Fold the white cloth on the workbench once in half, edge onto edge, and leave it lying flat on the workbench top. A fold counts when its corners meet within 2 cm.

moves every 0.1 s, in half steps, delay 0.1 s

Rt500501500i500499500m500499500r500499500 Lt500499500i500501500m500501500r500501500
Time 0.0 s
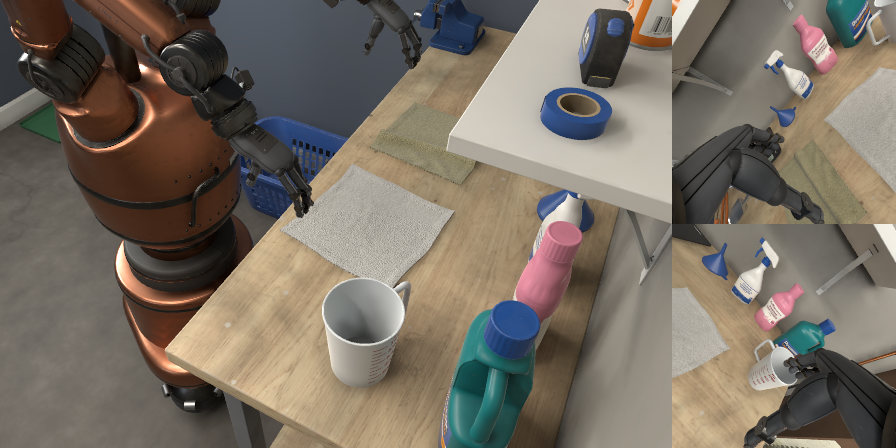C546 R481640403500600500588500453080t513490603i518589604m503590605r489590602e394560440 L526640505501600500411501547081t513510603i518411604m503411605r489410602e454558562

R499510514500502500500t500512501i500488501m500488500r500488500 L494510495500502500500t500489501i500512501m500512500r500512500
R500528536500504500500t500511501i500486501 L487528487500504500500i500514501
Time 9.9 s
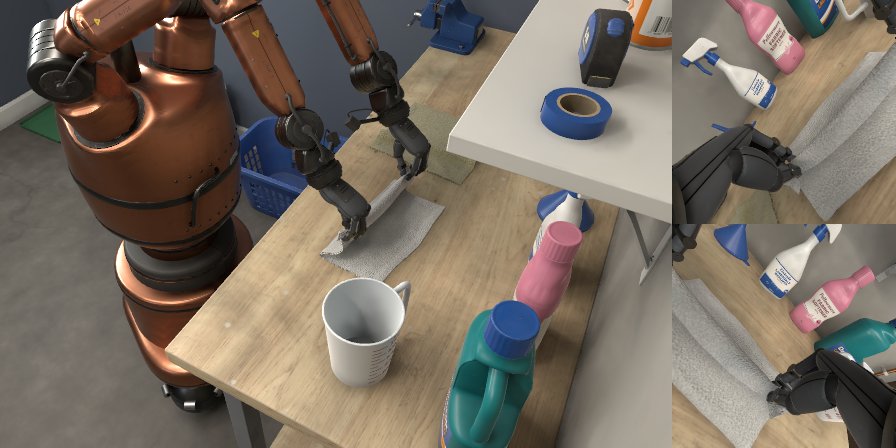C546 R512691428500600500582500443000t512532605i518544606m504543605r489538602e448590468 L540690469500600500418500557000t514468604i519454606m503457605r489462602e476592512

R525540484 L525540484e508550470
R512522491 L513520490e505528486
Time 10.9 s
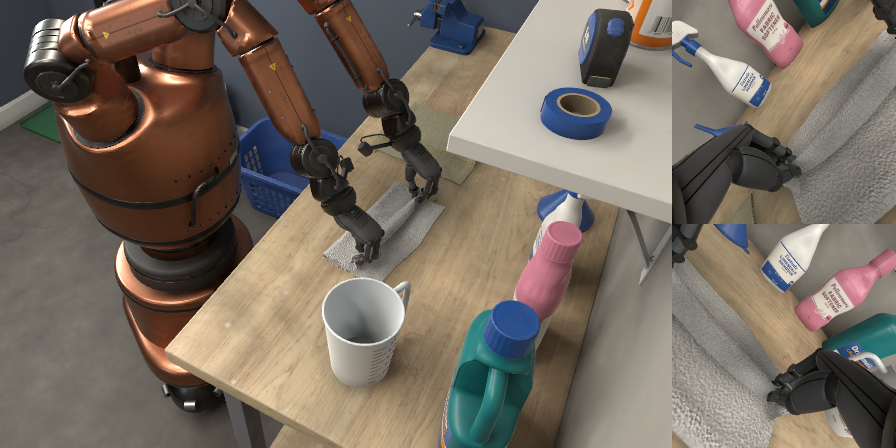C546 R516698424503600499582497443000t512532605i518544606m505543605r489540603e452597471 L543700467500600500418500557000t514467604i518454606m503456605r489460603e484599518

R499498502485500481500t500458498i500541499m499545500r499545498 L505484496482500474500t498542499i500463499m500456500r499455499
R500494497482500474500t501454496i499540496m499537497r502531496 L506484495479500471500t499547496i500464496m500463497r501472497
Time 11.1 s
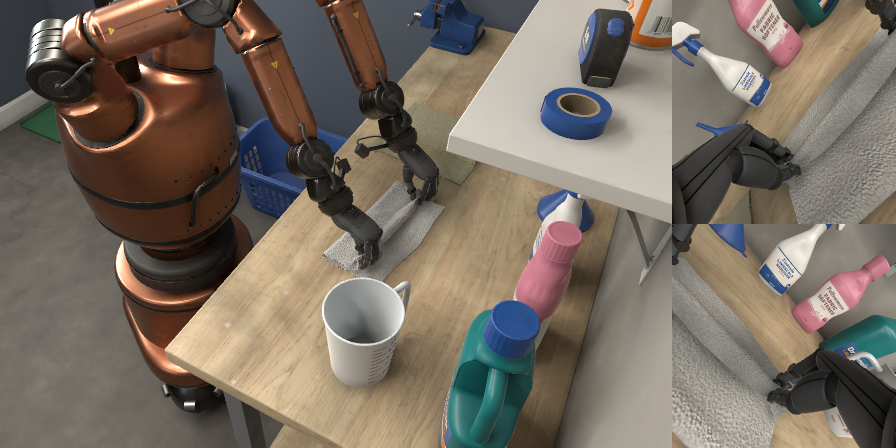C546 R516699425508600495582490443024t512524606i518558608m504563608r487566607e454603482 L545698467508600495418509557027t513477607i518438609m503437608r486433607e490602531

R502492494482500474500t500474496m500519497r503515496 L500490493479502474500t500526496m500481497r503488497
R506492492483502477500t500491498i500509498r502506498 L505494491481502475500t500510498m500494499r502494498
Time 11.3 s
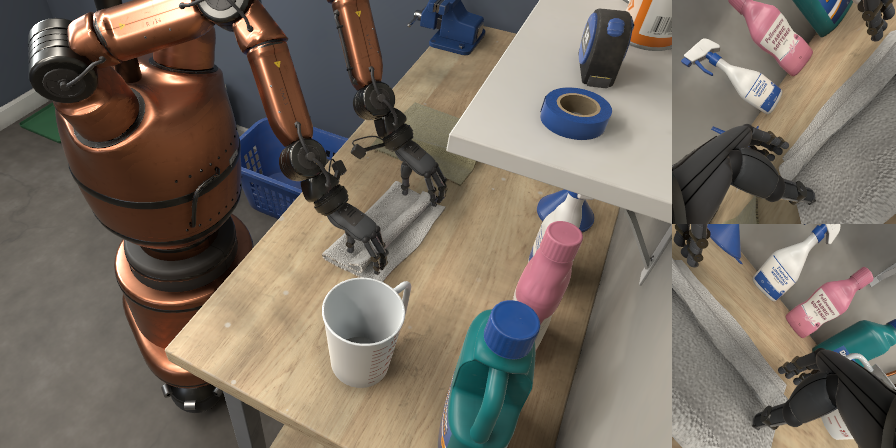C546 R517698425518598488580478445080t513493604i518585606m503587606r488586603e455610492 L545697466518598488420522556080t513507604i518415606m503413606r487415604e494606539

R510496490484502478500 L509498489483500479500i500498499e521552539
R519498485489500484500m500499500 L519498485490500487500e514544518
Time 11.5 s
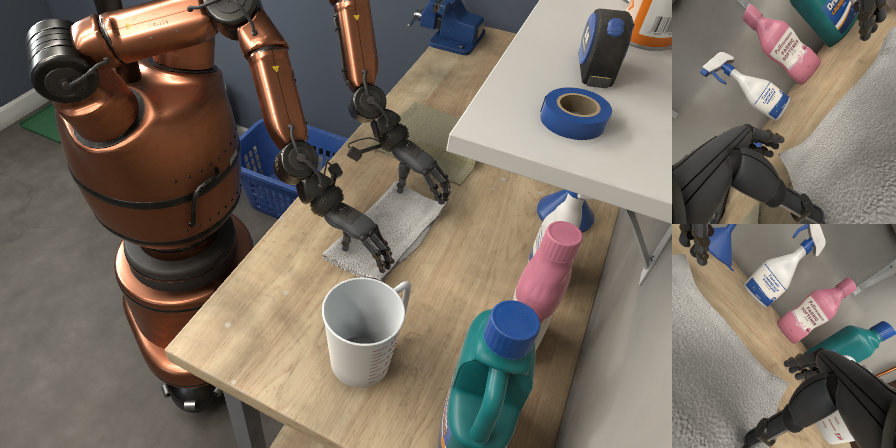C546 R518697424526595482578469446080t513488603i517589604m504590605r489589602e455617498 L546696465527595482422532554081t513511603i518410604m503410605r489412603e496611543

R529498479495500494500t500501500 L529498479e505526494
R534496473 L534496473498500499500e499514474
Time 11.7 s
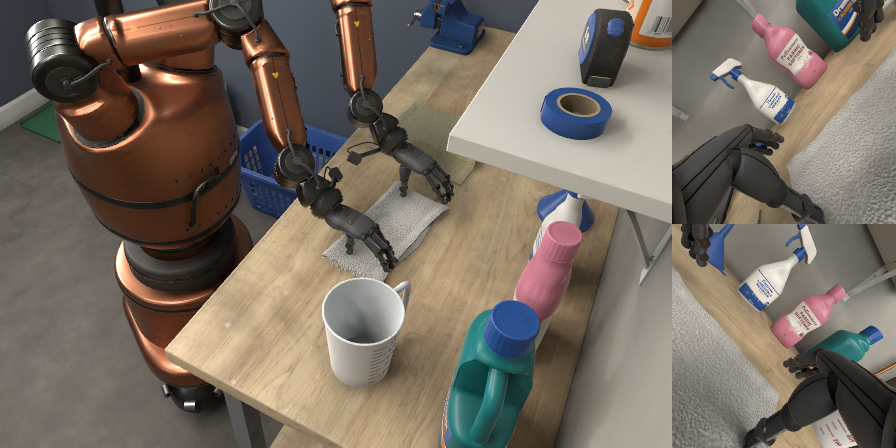C546 R521697422531593479576463447080t513489603i518587605m504590605r489590602e456620497 L549696463530593479423537553081t513511603i518411604m503410606r489411603e497614543

R535492474 L535492474
R529480479 L529480479
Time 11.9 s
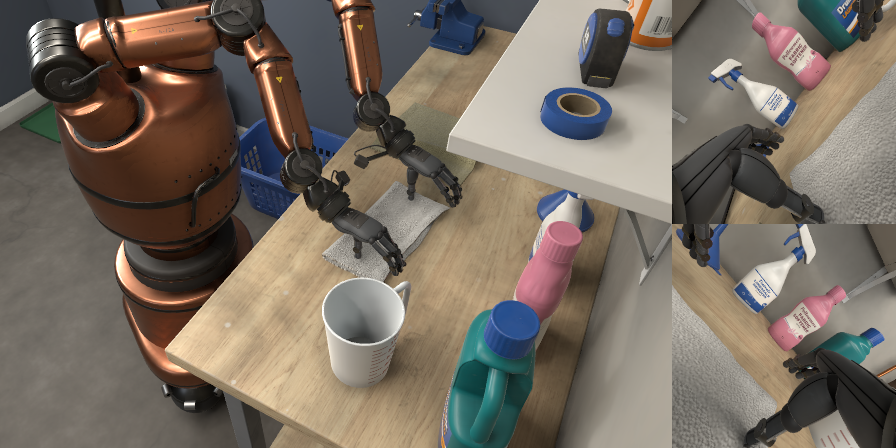C546 R524696419530593479576463447080t513490603i518587605m504589605r489590602e456620493 L553696460530593479423537553081t513511603i518411604m503410606r489410603e496615539

R520466487 L520464487
R503446500503500502500 L504444498502500501500
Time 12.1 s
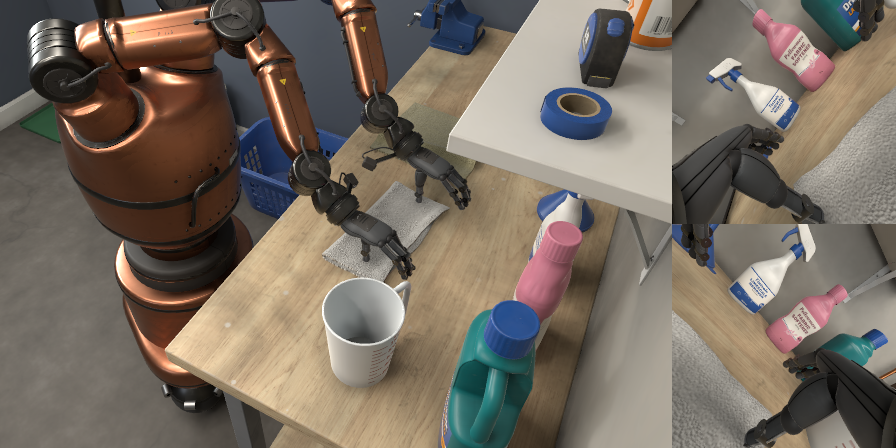C546 R528694417530593479576463447080t513490603i518587605m504589605r489590602e457617490 L556693458530593479423537553081t513511603i518411604m503410606r489410603e496614538

R488430509505500506500 L488430509505500506500
R470422522507498510500 L470420520507500510500
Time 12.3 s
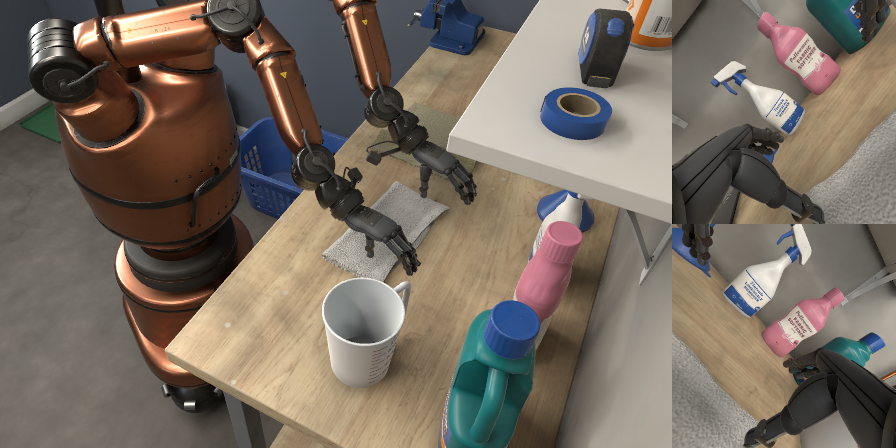C546 R527687417529594480577465446080t513490603i518588605m504589605r489590602e455608488 L556687459529593480423536553081t513511603i518411604m503410606r489410603e494606538

R456422531509498515500 L457420530511500516500e454392500
R443428542514500518500 L444426540514500518500e440386497
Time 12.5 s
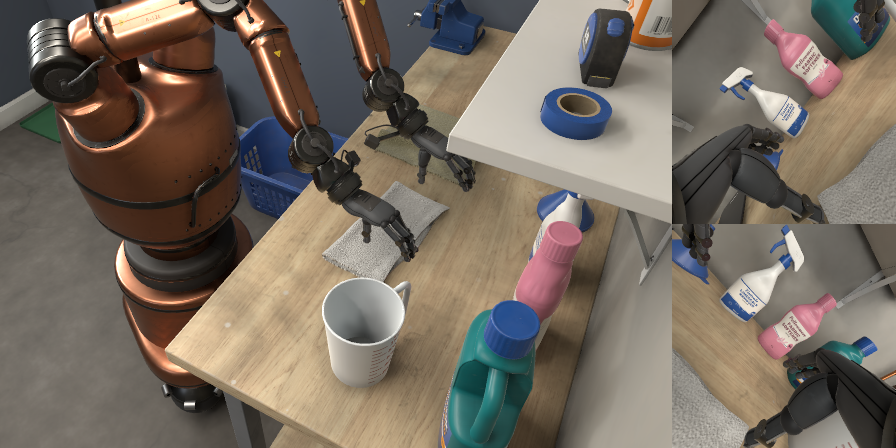C546 R524679420525595483578469446080t513490603i518588605m504589605r489590602e450595487 L552678461525595482422530554081t513511603i518411604m503410606r489410603e489595538

R433434547514500521500 L435432546515500519500e429390494
R429442549516498522500 L429442549515500519500
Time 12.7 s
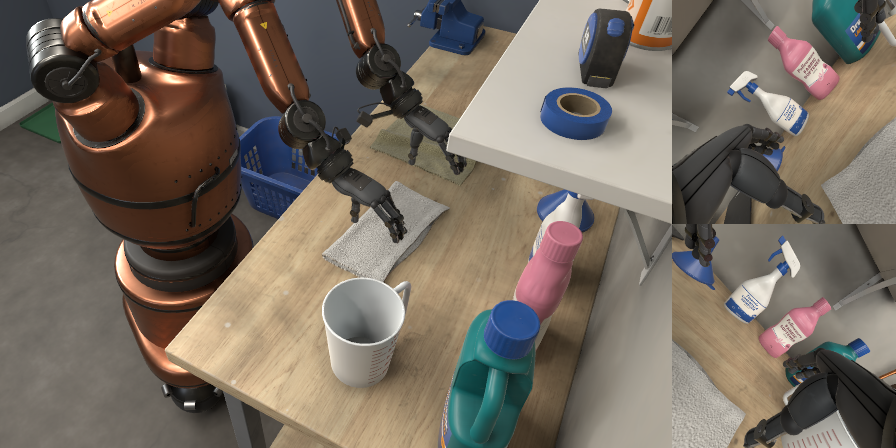C546 R517672424519597488580477444080t513490603i518588605m504589605r489590602e442582484 L546671466518598487420522555081t513511603i518411604m503410606r489410603e482583538

R431452550516498522500 L431450548514500521500e436422511
R439464544514500521500 L440464542514500521500e458450528
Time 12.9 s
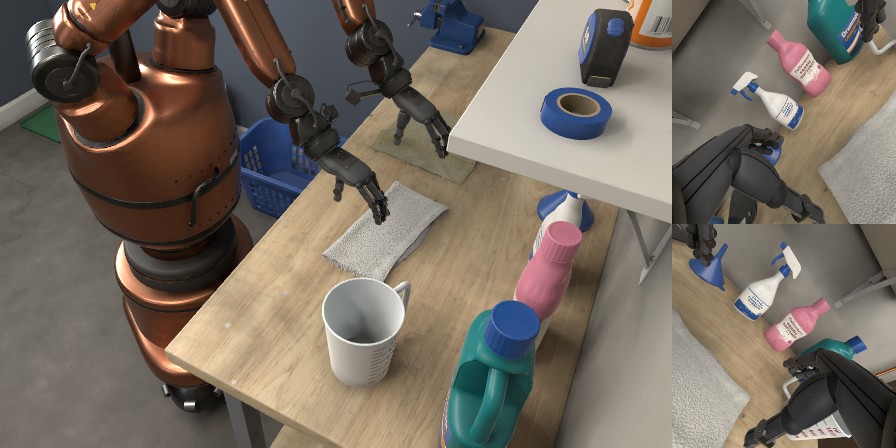C546 R509666430511599493582487444080t513490603i518588605m504589605r489590602e433571477 L538665471511599492419514556081t513511603i518411604m503410606r489410603e475575539

R450474535511500519500 L450474535514500518500
R471486521507500513500 L469488521510500513500
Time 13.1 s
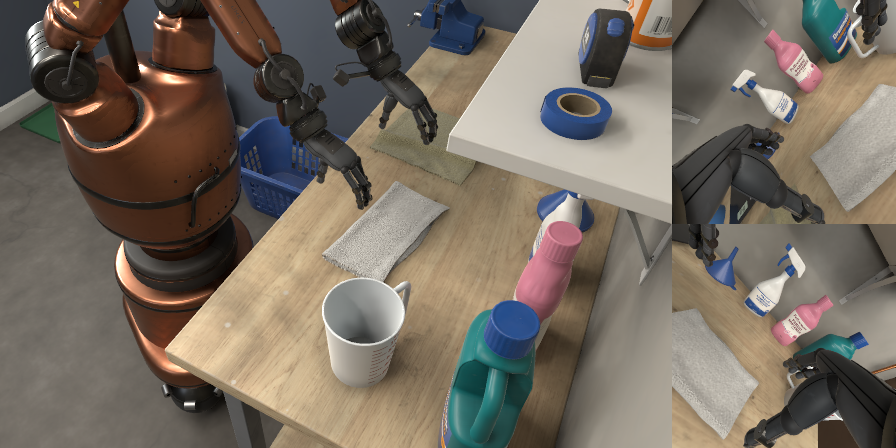C546 R503662434504600498582495443080t513490603i518588605m504589605r489590602e426565471 L531661475504600497418505557081t513511603i518411604m503410606r489410603e472571543

R488494509 L487496507
hold
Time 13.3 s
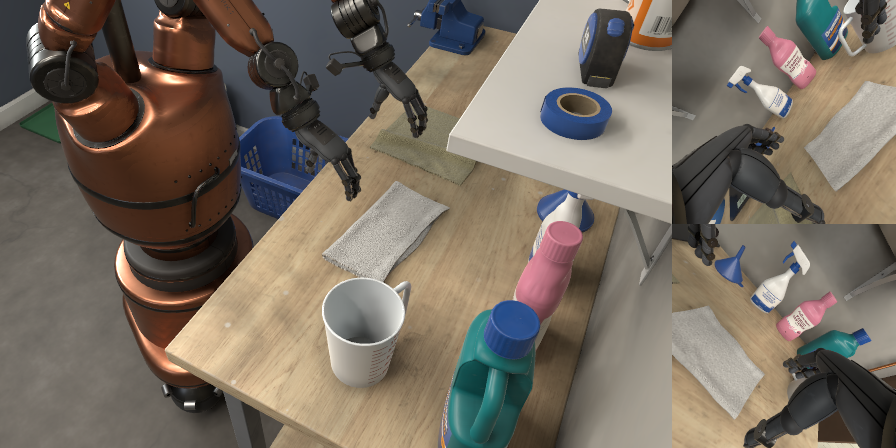C546 R500661436500600500582500443080t513490603i518588605m504589605r489590602e424564469 L528660477500600500418500557081t513511603i518411604m503410606r489410603e472571544

hold
hold
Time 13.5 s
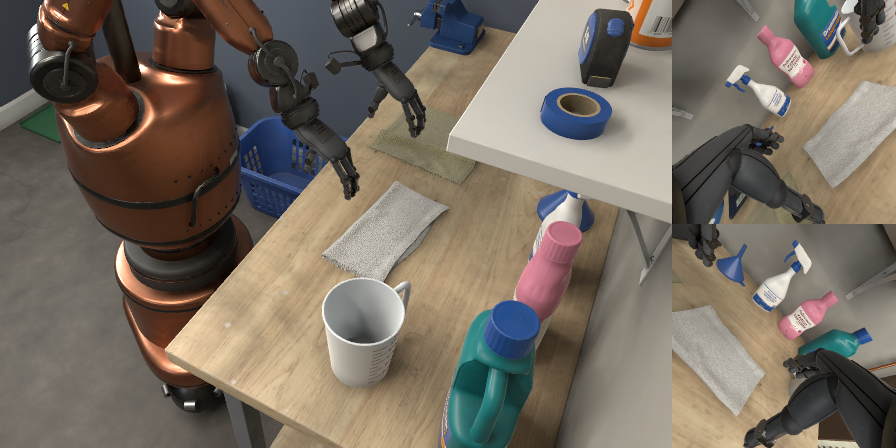C546 R500661436500600500582500443080t513490603i518588605m504589605r489590602e424564469 L529660477500600500418500557081t513511603i518411604m503410606r489410603e472571544

hold
hold
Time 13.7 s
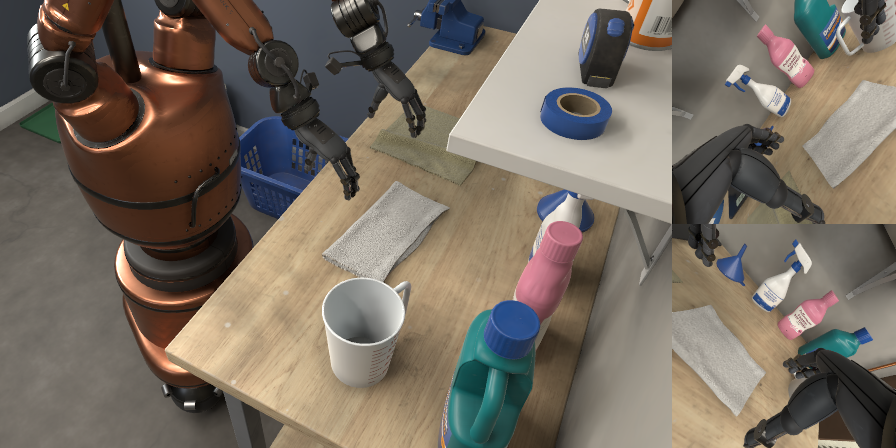C546 R500661436500600500582500443080t513490603i518588605m504589605r489590602e424564469 L528660477500600500418500557081t513511603i518411604m503410606r489410603e472571544

hold
hold
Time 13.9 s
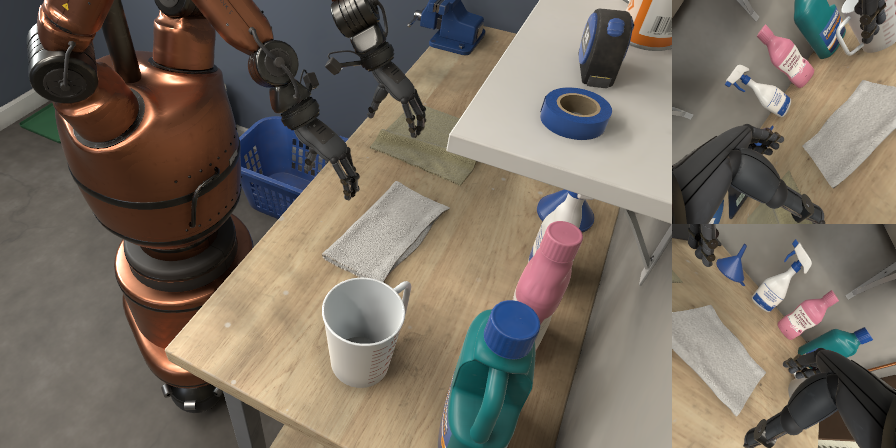C546 R500661436500600500582500443080t513490603i518588605m504589605r489590602e424564469 L529660477500600500418500557081t513511603i518411604m503410606r489410603e472571544

hold
hold
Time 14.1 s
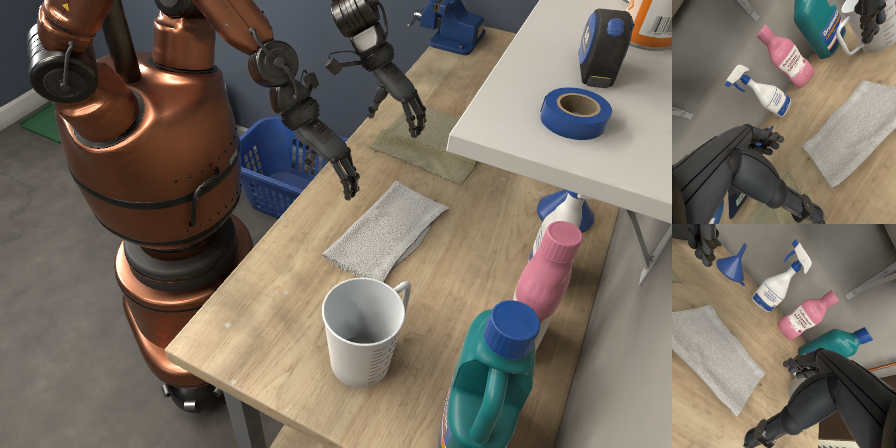C546 R500661436500600500582500443080t513490603i518588605m504589605r489590602e424564469 L529660477500600500418500557081t513511603i518411604m503410606r489410603e472571544

hold
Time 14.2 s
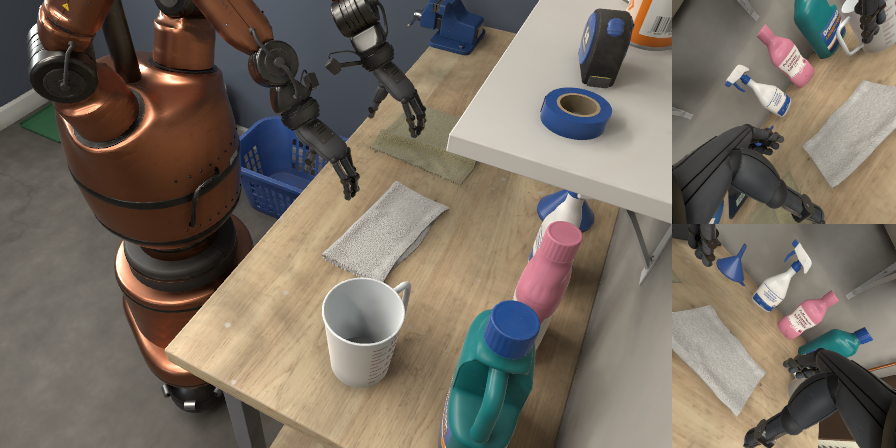C546 R500661436500600500582500443080t513490603i518588605m504589605r489590602e424564469 L529660477500600500418500557081t513511603i518411604m503410606r489410603e472571544

hold
hold
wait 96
done
